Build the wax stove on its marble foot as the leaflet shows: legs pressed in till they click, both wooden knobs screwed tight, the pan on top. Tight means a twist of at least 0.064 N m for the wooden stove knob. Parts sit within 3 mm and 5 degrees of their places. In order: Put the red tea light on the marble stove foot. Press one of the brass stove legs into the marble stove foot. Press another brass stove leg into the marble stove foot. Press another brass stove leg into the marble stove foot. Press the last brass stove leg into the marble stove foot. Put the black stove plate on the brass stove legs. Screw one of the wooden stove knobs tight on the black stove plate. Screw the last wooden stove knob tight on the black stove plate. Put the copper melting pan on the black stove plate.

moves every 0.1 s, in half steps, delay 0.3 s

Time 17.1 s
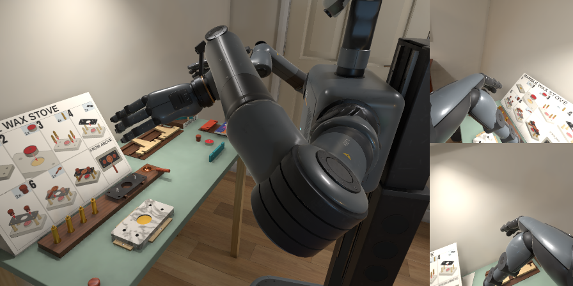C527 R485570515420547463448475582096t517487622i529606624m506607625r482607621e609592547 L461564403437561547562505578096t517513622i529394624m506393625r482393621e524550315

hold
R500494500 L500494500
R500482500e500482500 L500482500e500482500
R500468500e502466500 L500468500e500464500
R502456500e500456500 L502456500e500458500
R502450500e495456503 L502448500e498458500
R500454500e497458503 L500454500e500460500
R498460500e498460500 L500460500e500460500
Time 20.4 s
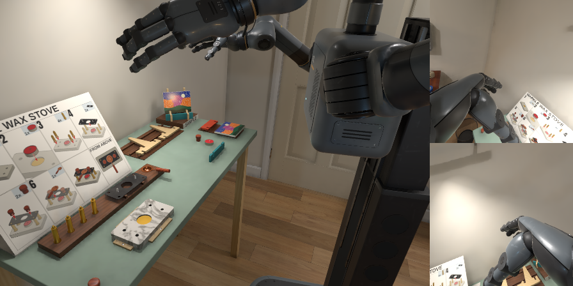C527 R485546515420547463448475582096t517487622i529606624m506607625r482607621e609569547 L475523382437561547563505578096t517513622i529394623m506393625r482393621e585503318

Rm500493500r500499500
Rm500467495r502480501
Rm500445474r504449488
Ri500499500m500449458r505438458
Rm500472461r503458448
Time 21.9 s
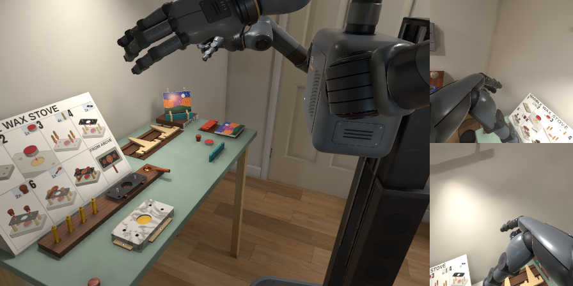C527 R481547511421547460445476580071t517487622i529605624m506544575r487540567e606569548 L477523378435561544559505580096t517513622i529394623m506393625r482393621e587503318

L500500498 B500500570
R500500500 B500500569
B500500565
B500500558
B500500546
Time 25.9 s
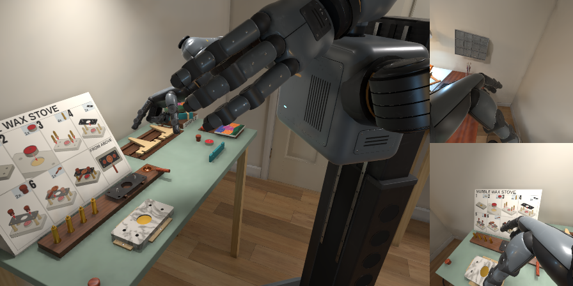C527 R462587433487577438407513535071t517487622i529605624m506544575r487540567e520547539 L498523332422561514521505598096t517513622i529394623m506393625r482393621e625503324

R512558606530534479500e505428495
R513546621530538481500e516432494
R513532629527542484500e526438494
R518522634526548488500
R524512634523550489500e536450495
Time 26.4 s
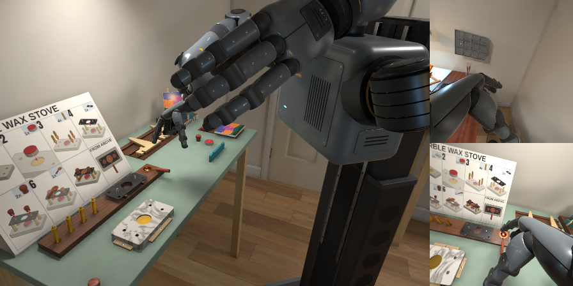C527 R467606458493593463424519562071t517487622i529605624m506544575r487540567e518526538 L498523332422561514521505598096t517513622i529394623m506393625r482393621e625503324

R531504630521550491500e542458496
R536496620518550494500e548464498
R543494614516550496500e550470498
R547492601513548497500e548478498
R548492586511546499500e546484499
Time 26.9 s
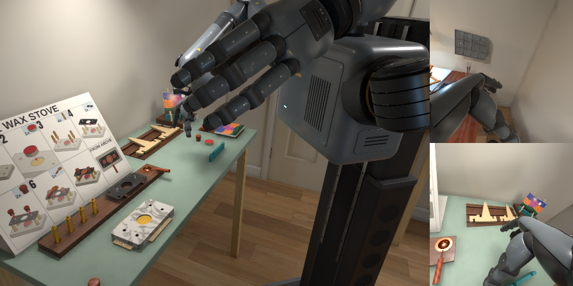C527 R472610492492599485457510590071t517487622i529605624m506544575r487540567e528510536 L498523332422561514521505598096t517513622i529394623m506393625r482393621e625503324

R550492572507542498500e544488497
R548494562504538499500e542492496
R545498549504534499500e535496499
R540498537504528499500e529500499
R532498529502524499500e525500500
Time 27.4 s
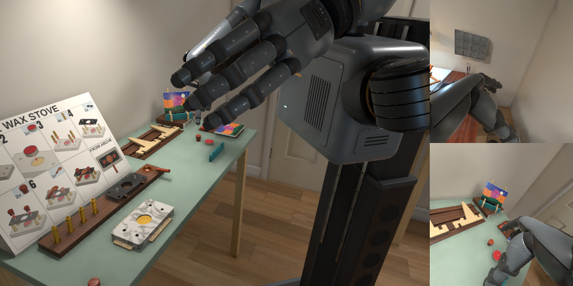C527 R485608519491600499501501600071t517487622i529605624m506544575r487540567e542504535 L498523332422561514521505598096t517513622i529394623m506393625r482393621e625503324

R524500520500518500500e519500499
R517500513500512500500e513500499
R509500504
hold
R500500500
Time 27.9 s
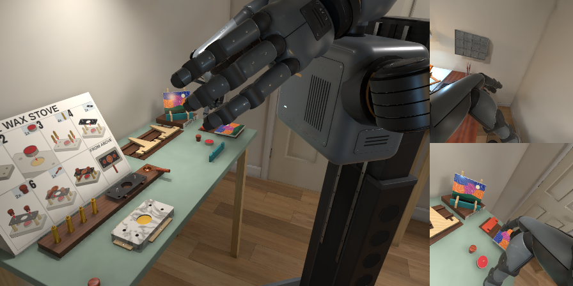C527 R496608529491600504528499596071t517487622i529605624m506544575r487540567e551503535 L498523332422561514521505598096t517513622i529394623m506393625r482393621e625503324

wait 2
R502516499501502502500t500504501i499491501
R504536499500506508500t500510502i499485502
R504562499502512515500t500510501i499485501
R507580498503516521500t500512500i499487500
R505578497503514521500t500512500i500496500
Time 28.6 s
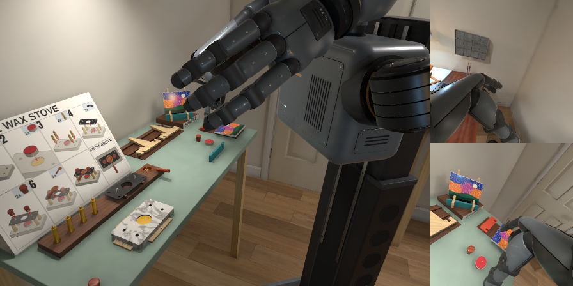C527 R497609530491599504529499596069t517488622i529602624m506544575r487540567e550503535 L498523332422561514521505598096t517513622i529394623m506393625r482393621e625503324

R505564497504512517500t500507500i500496500
R504534499t500507500
R502510499t500509500i499491499m500500499r500500499
Rt500501500i500499500m500500501
Rt500507500i499493500m500500499
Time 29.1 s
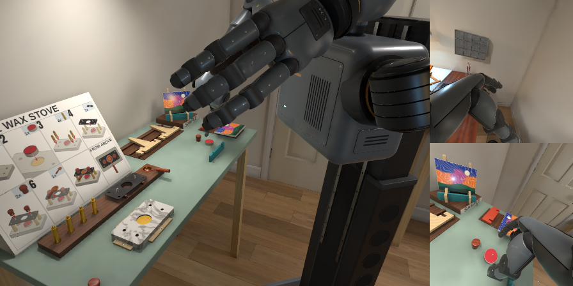C527 R497628529475596509540502591043t517506623i527586625m506544575r487540567e534512538 L498523332422561514521505598096t517513622i529394623m506393625r482393621e625503324

R500500502t499498500i500503500m500500501
R500510502t500499500
R501522502498502500500t500497500
R499532504
R497538503500500500500
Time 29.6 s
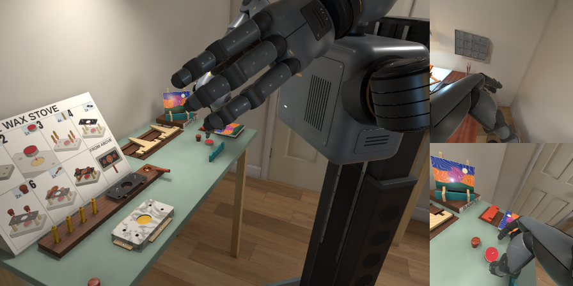C527 R498629529474596510541502591033t517512624i526579625m506544575r487540566e533513538 L498523332422561514521505598096t517513622i529394623m506393625r482393621e625503324

R496534501m500500499
R496526501t500503500i500497500
R498514501t500505500i499495500
R500506500i500495500
Rt500503500
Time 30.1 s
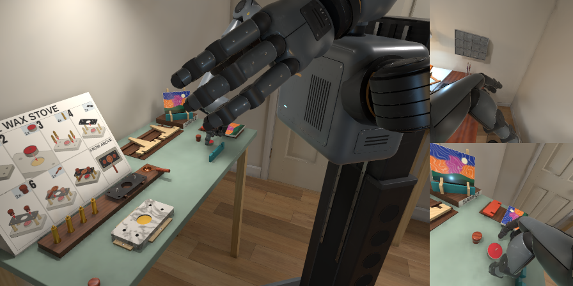C527 R498637530475596509541502591037t517510624i527583625m506544575r487540566e526518539 L498523332422561514521505598096t517513622i529394623m506393625r482393621e625503324

Rt500502500i500497500
Rt500499500i500498500
Rt500504500i500496500
Ri500496500
Rt500505500i500496500
Rt500504500i500496500
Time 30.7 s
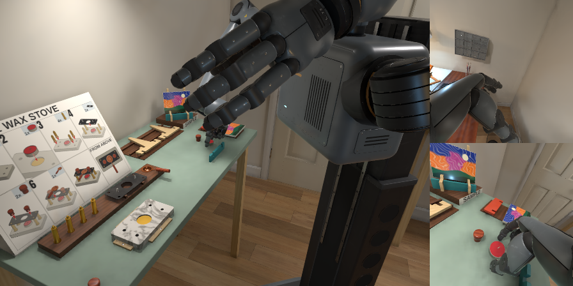C527 R497639530474596509541502591029t517515624i526577625m506544575r487540566e524520539 L498523332422561514521505598096t517513622i529394623m506393625r482393621e625503324

Rt500504500i500496500
Rt500504500i500496500
Rt500501500i500499500
Rt501505499i500496499m500500499r500500499
Rt501509498i500492498m500500497r500500497
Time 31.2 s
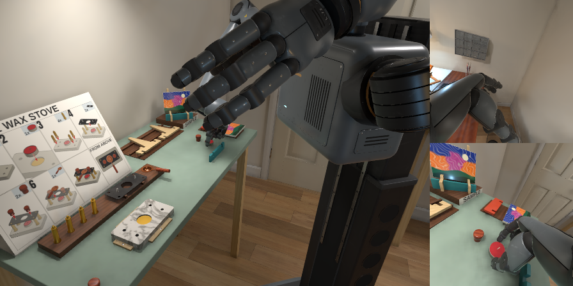C527 R497639530474596509541502591021t517520624i526571625m506544575r487540566e524520539 L498523332422561514521505598096t517513622i529394623m506393625r482393621e625503324

Rt501510498i499491498
Rt500511498i499490498m500500497r500500497
Ri499489498m500500497r500500497
Rt502510499m500500497
Rm500500497r500500497
R500498500
R500488500t502510498m500500497r500501497
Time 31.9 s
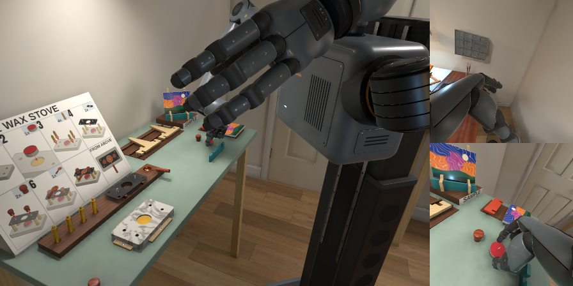C527 R497639530474596509541502591019t515522623i526570625m506544570r487540562e524520539 L498523332422561514521505598096t517513622i529394623m506393625r482393621e625503324

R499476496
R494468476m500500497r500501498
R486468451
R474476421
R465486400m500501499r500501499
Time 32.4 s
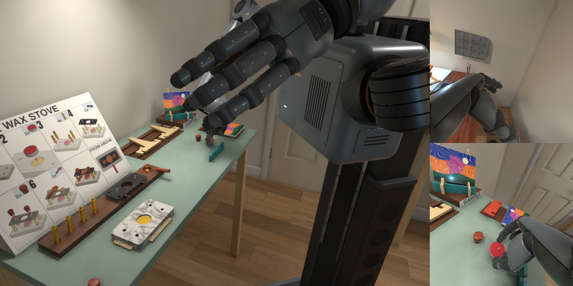C527 R497636529475596509542502591019t516522624i526569625m506544566r487541558e526518539 L498523332422561514521505598096t517513622i529394623m506393625r482393621e625503324

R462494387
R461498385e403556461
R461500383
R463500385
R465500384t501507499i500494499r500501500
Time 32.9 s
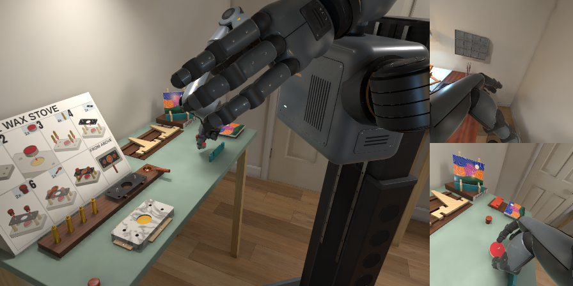C527 R489631504475596509542502591019t516522624i526569625m506545564r486542556e515526536 L498523332422561514521505598096t517513622i529394623m506393625r482393621e625503324

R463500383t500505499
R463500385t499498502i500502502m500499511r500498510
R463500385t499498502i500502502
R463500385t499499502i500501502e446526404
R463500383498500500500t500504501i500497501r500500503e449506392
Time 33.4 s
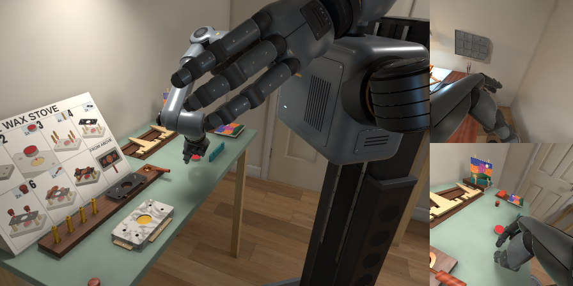C527 R478631472475596510542502591000t518534621i524557623m506545564r486543557e490541518 L498523332422561513521505598096t517513622i529394623m506393625r482393621e625503324

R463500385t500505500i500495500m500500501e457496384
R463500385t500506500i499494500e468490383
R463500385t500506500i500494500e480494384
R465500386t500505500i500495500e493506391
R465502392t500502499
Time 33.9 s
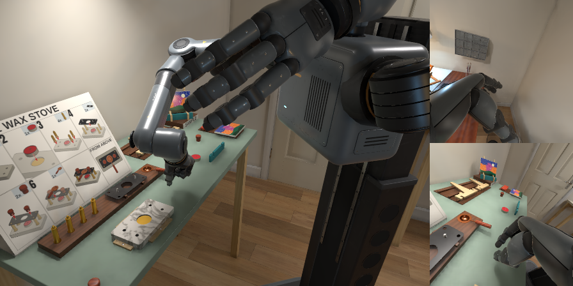C527 R468631440475596510542501591000t517535624i524556625m506544575r487540567e475547490 L498523332422561513521505598096t517513622i529394623m506393625r482393621e625503324

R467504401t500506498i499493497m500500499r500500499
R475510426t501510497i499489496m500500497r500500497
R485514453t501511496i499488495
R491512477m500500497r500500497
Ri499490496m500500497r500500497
